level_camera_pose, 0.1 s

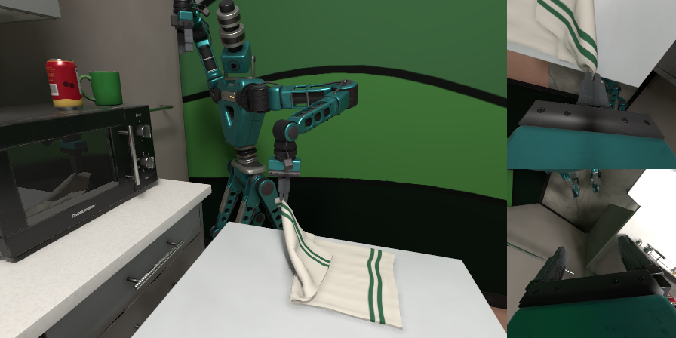R -262 -103 1164, 0 100 0, 45 0 -89, 94. L 96 357 812, 1 100 0, -98 1 19, 3. Camera 1259, 0 31 95, 100 0 0
R435474541500600500545500411094 L524589453501600500402501519003

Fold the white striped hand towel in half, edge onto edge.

L513595458500600500400500507000
